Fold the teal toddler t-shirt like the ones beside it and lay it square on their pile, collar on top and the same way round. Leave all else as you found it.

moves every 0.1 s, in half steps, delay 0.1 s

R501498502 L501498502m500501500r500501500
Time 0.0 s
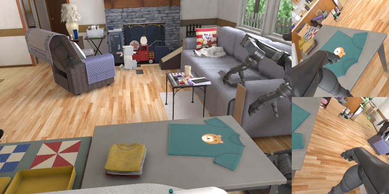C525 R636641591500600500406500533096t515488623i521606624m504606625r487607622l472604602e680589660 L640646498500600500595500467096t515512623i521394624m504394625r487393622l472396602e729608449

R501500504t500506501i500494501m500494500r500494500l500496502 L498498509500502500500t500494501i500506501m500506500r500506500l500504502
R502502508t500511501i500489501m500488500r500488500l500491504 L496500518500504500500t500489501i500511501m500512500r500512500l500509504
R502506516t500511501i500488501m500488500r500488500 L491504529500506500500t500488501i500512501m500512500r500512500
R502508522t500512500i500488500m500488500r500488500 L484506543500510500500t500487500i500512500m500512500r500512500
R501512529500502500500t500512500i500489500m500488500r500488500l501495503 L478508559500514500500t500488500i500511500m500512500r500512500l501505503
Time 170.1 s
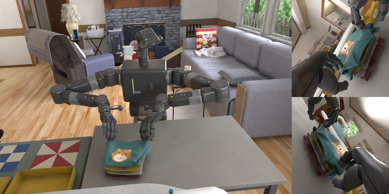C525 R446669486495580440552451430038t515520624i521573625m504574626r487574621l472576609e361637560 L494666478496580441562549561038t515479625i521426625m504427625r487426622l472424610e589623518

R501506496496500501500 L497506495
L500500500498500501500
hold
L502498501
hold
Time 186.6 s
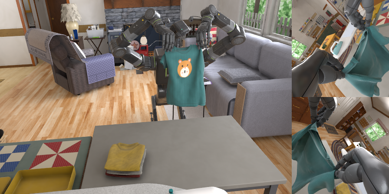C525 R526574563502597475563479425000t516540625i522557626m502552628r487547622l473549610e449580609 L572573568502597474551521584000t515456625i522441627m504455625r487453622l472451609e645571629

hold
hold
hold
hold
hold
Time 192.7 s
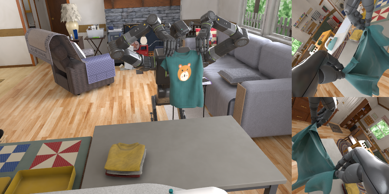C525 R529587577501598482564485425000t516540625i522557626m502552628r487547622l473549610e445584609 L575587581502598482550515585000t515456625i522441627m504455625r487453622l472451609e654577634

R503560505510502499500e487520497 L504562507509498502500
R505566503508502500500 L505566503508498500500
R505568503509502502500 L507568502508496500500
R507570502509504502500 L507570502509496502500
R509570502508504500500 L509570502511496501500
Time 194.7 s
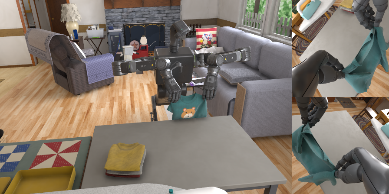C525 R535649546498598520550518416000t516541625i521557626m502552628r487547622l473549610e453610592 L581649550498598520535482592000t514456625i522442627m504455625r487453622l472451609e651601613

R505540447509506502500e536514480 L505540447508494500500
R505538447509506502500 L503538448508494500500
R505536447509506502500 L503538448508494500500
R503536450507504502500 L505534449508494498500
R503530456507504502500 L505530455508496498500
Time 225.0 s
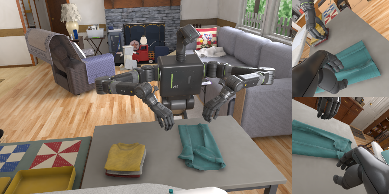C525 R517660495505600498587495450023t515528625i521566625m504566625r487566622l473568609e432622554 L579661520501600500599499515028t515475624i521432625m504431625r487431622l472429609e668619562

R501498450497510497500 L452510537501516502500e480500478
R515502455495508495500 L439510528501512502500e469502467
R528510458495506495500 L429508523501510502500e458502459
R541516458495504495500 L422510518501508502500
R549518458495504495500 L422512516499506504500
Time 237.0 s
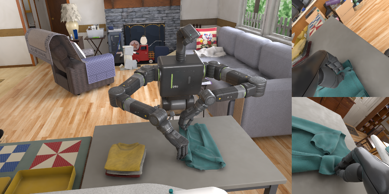C525 R535683469508599494581490443000t514544624i522549625m503549627r487547622l472549610e453632537 L550682530498600500600502500000t516455621i521440625m504442624r488444622l472443609e650629547

hold
Lt501489496m500503499
Lr500501500
Lm500504499l500501500
R501496502 L502498501i499511497r500501500
R503488503502498501500 L502496501t502489495
R507478502503498503500 L505492503499500502500t502488495r500501500l500501500
R509470502503496505500 L507490502499500504500i500511496m501504499
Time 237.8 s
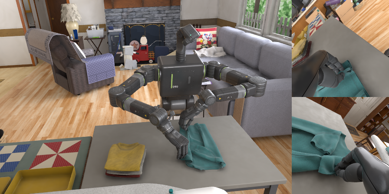C525 R535681469507600495582491443000t514544624i522549625m503549627r487547622l472549610e453631536 L550681530497600500600503500000t515455622i520441626m504443625r488446622l472444609e651629547

R511466503503496505500 L509490502500500506500r500501500
R515468502503494503500 L507492502500500506500t502487495r500501500
R518470504503492503500 L507494502502500506500i499511496m500504498l501501500
R519472503502490506500 L507494502502500506500r500501500
R523474502502488506500 L506494500500500506500t502486494i499512496
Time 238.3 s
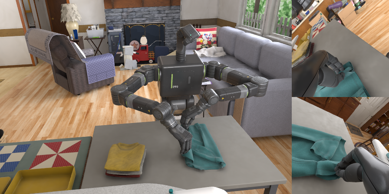C525 R539674470503600498586497449000t514544624i522549625m503549627r487547622l472549610e458628533 L552680530492600500600508500000t515455622i521441626m504444625r488447622l473445609e654630550

R528476503503486503500 L507496502500500506500
R528478503502484501500 L507496502499500504500
R526482504501484502500 L505496503499500504500m500505498
R521486503501486502500 L502496501
R515490502501490502500 L502498501501500502500r500501500
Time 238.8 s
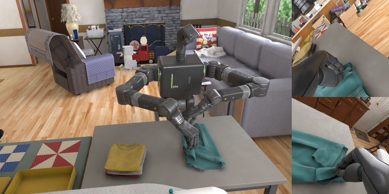C525 R546669470500600500592500461000t514545624i522549625m503549627r487547622l472549610e466626530 L553679530487599500599513500000t515455622i521441626m504444625r488447622l473446609e657632552

R507496502
R502498501 Ll500501500
hold
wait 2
L492504502500500494500
L486508502499500488500
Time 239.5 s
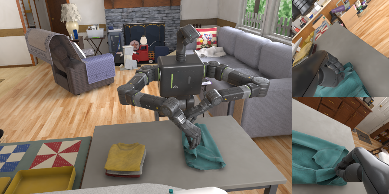C525 R547669470500600500593500463000t514545624i522549625m503549627r487547622l472549610e467626529 L553679530487599500599513500000t515455622i521441626m504444625r488448622l473447609e656631551

L480510501498500486500
L482510501500500485500
L488506503
hold
hold
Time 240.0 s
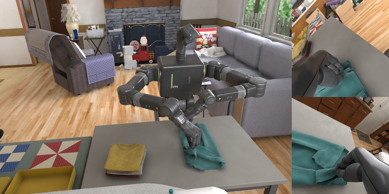C525 R547669470500600501593500463000t514545624i522549625m503549627r487547622l472549610e467626529 L549682530498600500600502500000t515455622i521441626m504444625r488448622l473447609e650629547

hold
hold
hold
Lt501494497i500507497m500500499r500496500l499495501
Lt500509501i500497499m500492500r500489500l499490501
Lt500519502i500490500m500488501r500485500l500487500
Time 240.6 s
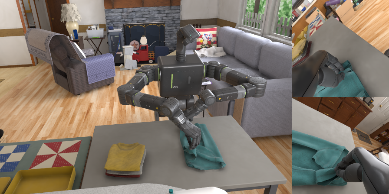C525 R547669470500600500593500463000t514545624i522549625m503549627r487547622l472549610e467626529 L549682530498600500600502500001t515457622i521441625m504441625r488444622l472442610e650629547

Lt500520502i500489500m500489501r500490500
Lr500492500l501492500
Lt500505500l500494500
Lt500501500
hold
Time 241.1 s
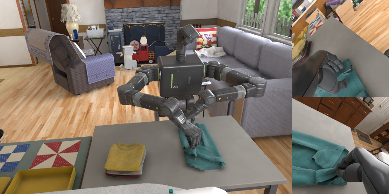C525 R547669470500600500593500463000t514545624i522549625m503549627r487547622l472549610e467626529 L549682530498600500600502500030t515476624i521430625m504430626r488430622l472428609e650629547

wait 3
R505496503500498500500 L501494502499500498500
R509494504500496500500 L501490502
R513492503500492500500 L501484502
R515490502498490501500 L501480502499500498500
R522490505498488501500 L501474502499498498500e498478499
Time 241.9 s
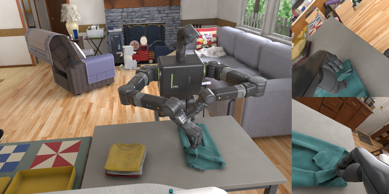C525 R549668470500600500594500467000t513545624i522549625m503549627r487547622l472549610e469626529 L550680530499600500600501500030t515476624i521430625m504430626r488430622l472428609e650627547

R528490503500488500500 L502472501499496498500
R530494505500486500500 L507472502501494498500
R530498505500486500500 L511476501501492498500
R528500503500488500500 L517478502500490500500
R526502504500488500500e529498492 L524478504500486500500
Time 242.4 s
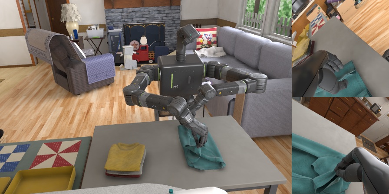C525 R556667471500600500598500478000t513545624i522549625m503549627r487547622l472549610e477626526 L551673530501600500600499505030t515476624i521430625m504430626r488430622l472428609e652622548

R526504504499488498500 L531478506500482500500
R526504504498490499500 L533482506500480500500
R526506504498492501500 L536484505498480501500
R524508504500492500500 L536488505500480500500e535486530
R521508503500492500500 L536492503500480500500
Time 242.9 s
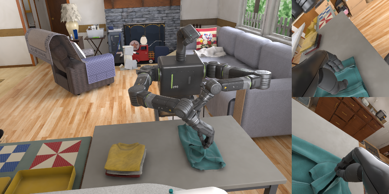C525 R563669471500600500599500488000t513545624i522549625m503549627r487547622l472549610e484627525 L560669531500600500597500523030t515476624i521430625m504430626r488430622l472428609e661619555

R519508503500492500500 L534496504499480498500
R517512502500492500500 L532500504499480498500
R517512502500492500500 L532500502500480500500
R517512502500494500500 L531502500500482500500
R518514504500494500500 L531504500500482500500
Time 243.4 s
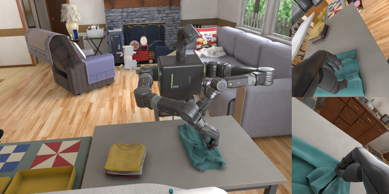C525 R569672471500600500600500495000t513544624i522549625m503549627r487547622l472549610e491629525 L570669531500600500591500541030t515476624i521430625m504430626r488430622l472428609e668619563

R515514502 L529508501499482498500
R513514503498496501500 L527508499499482498500
R509512502498496499500 L523508500500486500500
R507510502 L517508502500488500500
R504506501500498500500 L511506501500492500500
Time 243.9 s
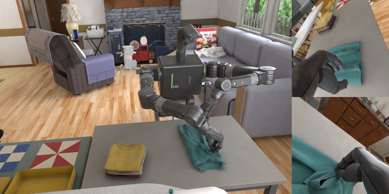C525 R573677471500600500600500499000t513544624i522549625m503549627r487547622l472549610e496631525 L578671531500600500584500554030t515476624i521430625m504430626r488430622l472428609e673620569

R502502501 L506502500500494500500
R501500502
L501498502
hold
hold
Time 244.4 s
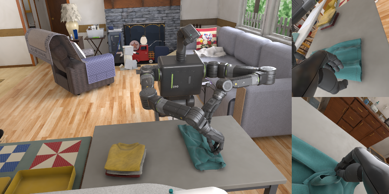C525 R574678471500600500600500500000t513544624i522549625m503549627r487547622l472549610e497631525 L579672531500600500582500557030t515476624i521430625m504430626r488430622l472428609e674621570

hold
hold
L496498501
R497496503
L496498501
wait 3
Rt504516493i498491496m501494496r500502500l500502500
Rt503501497i499503500m501505498r500508500l497509501
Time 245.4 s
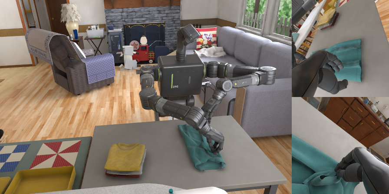C525 R573677471500600500600500500000t513544624i522549625m503549627r487547622l472549610e497631525 L579672531500600500582500557030t515476624i521430625m504430626r488430622l472428609e673621569

Rt502484501i501515501m501514500r500518500l499518501
Rt501479501i501518500m501516500r500520501l500518500
Rt501481501i500516500m501513499r501512500l502512499
R496498501t500491500m500509499r500508499l502506499
Rr500504499l501504499
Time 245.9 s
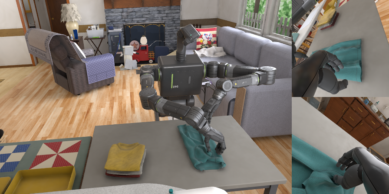C525 R573677471500600500600500500028t515525625i522569626m504567625r488567622l472570610e497631525 L579672531500600500582500557030t515476624i521430625m504430626r488430622l472428609e673621569

hold
R499498502
hold
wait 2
R505498505
R512498505
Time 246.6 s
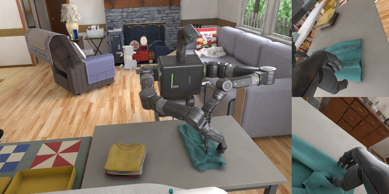C525 R574678471500600500600500500032t515523625i521570626m504571625r487571621l472573609e497631525 L579672531500600500582500557030t515476624i521430625m504430626r488430622l472428609e673621569

R520498507
R525494510502500499500
R526480512
R520464513
R500450515e489470499
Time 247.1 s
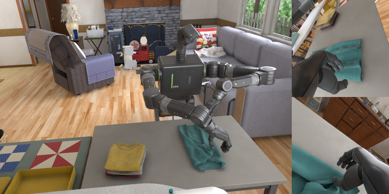C525 R580674474500600501600500500032t515523625i521570626m504571625r487571621l472573609e502630525 L579672531500600500582500557030t515476624i521430625m504430626r488430622l472428609e673621569

R477442516
R463452518
R462470522499500498500
R462484529
R457490534
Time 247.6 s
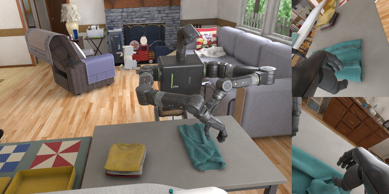C525 R573664479501600500600499500032t515523625i521570626m504571625r487571621l472573609e489625525 L579672531500600500582500557030t515476624i521430625m504430626r488430622l472428609e673621569

R453494541501500498500
R452494546501500496500
R451496550501500496500e428502517
R452498554501500496500
R454496555501500496500
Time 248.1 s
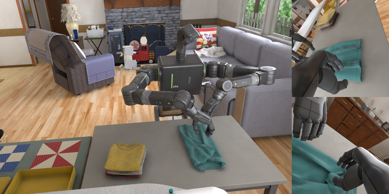C525 R560663491504600500600496500032t515523625i521570626m504571625r487571621l472573609e469626529 L579672531500600500582500557030t515476624i521430625m504430626r488430622l472428609e673621569

R455498557501500496500
R459496558501500496500
R465496557501500496500
R473498555501500496500e455500524
R479500553501498496500e460500523
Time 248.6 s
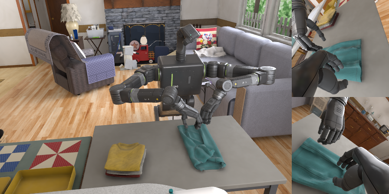C525 R550663506508600499600492499032t515523625i521570626m504571625r487571621l472573609e453628536 L579672531500600500582500557030t515476624i521430625m504430626r488430622l472428609e673621569

R484502558501498496500e465504524 L500498500
R490506565502500493500e469508523 L502500499
R495514569502500493500e469510523 L502502499
R498522571500500494500 L503506497
R500524564500500494500 L503506497
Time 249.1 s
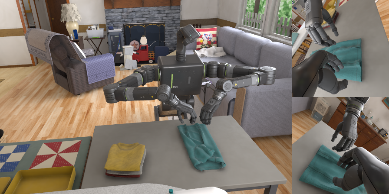C525 R548666523514599500599486500032t515523625i521570626m504571625r487571621l472573609e444630542 L579673530500600500582500557030t515476624i521430625m504430626r488430622l472428609e674621570

R501530551501500496500 L504510499
R502534531 L502512499
R500536515 L500516500e495500497
R500536506 L500520500499500498500
R499534502 L501524502
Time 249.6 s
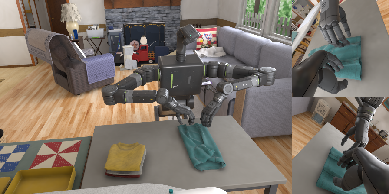C525 R549676530515599500599485500032t515523625i521570626m504571625r487571621l472573609e441634545 L580677530501600500582500557030t515476624i521430625m504430626r488430622l472428609e673622569

R501528502 L499520502500500500500
R501518502 L499514502
hold
L501500502
hold
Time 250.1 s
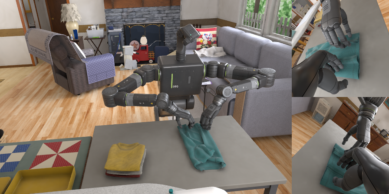C525 R549681531515599500599485500032t515523625i521570626m504571625r487571621l472573609e442637545 L580681530500600500582500557030t515476624i521430625m504430626r488430622l472428609e673624569

hold
hold
R500498500
R502500499 L501498502
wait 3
R499500502499500498500 L500500500
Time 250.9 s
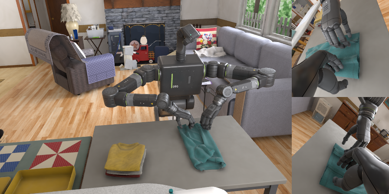C525 R549681530515599500599485500032t515523625i521570626m504571625r487571621l472573609e442637545 L580681530500600500582500557030t515476624i521430625m504430626r488430622l472428609e673624569

R499502502 L500504500
R499504502 L500508500
R501506502 L501508502
R501506502 L501506502
R501506502 L499506502
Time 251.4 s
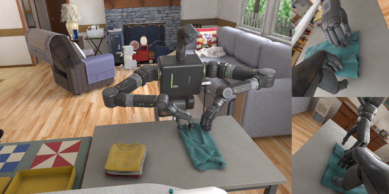C525 R549682530516599500599484500032t515523625i521570626m504571625r487571621l472573609e442638546 L580683529500600500582500557030t515476624i521430625m504430626r488430622l472428609e673625569

R501498502 L501498502
L501494502
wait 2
R499498502
hold
Lt500503500i500497500m500497500r500497500l500497500
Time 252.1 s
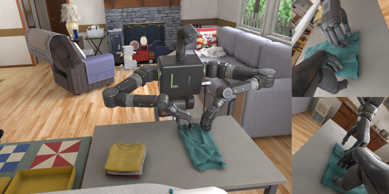C525 R549682530516599500599484500032t515523624i521570626m504571625r487571621l472573609e442638546 L580683529500600500582500557030t515476624i521430625m504430626r488430622l472428609e673625569

L498500501
R500500500
L501502502
L501502502
R499500502
L499502502
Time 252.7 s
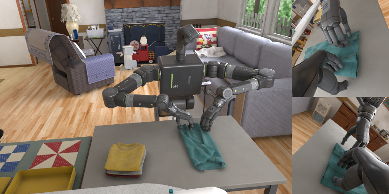C525 R549682530516599500599484500032t515524624i521570626m504571625r487571621l472573609e442638546 L580683529500600500582500557036t515479624i521428625m504428625r488427622l472425609e673625569

hold
R501500502t500499499 L501500502m501499500
Li500499501
Rt500499500
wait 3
L502500501m499500500
L507500502
L509500502
L509500502
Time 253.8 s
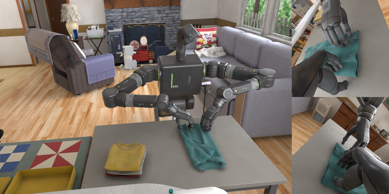C525 R549682530516599500599484500032t515523624i521570626m504571625r487571621l472573609e442638546 L581683529500600500582500557036t515479624i521427626m504427625r488427622l472425609e674626570

L508500500
L506502500
Rt501500501 L507500502
L507500502i500500499
Li500501499
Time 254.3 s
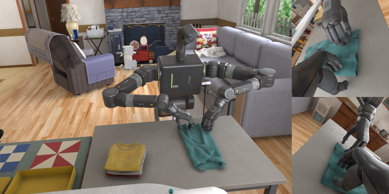C525 R549682530516599500599484500032t515524624i521570626m504571625r487571621l472573609e442638546 L583683529500600500582500557037t515479624i521427626m504427625r488427622l472425609e675625572

hold
Rt500499500 Lm501500501
hold
R501502502499500502500
R502504501500500508500
R502504501500500515500 Li500501501
R502504501500500515500
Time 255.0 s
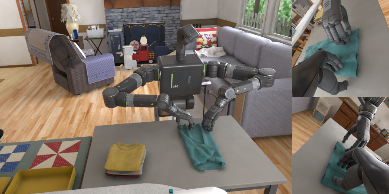C525 R549683530512599500599488500032t515524625i521570626m504571625r487571621l472573609e444637544 L583683529500600500582500557036t515479624i521428625m505428626r488427622l472425609e675625572

R502504501500500515500
R502504501500500515500 Lm499500500
R500502500499500513500t501498500
R498502501
hold
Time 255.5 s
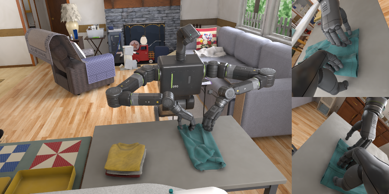C525 R549683530499600500600501500032t515524624i521570626m504571625r487571621l472573609e448634540 L583683529500600500582500557036t515479624i521428626m504428626r488427622l472425609e675625572

Li500500499
hold
Rt500498500 Lm500500499
Ri499500499
R501500502t500492500i499506499m500505500r500506500l500506500
R503500503t500487500i499511499m500509500r500509500l500509500
R505500503t500487500i500509500
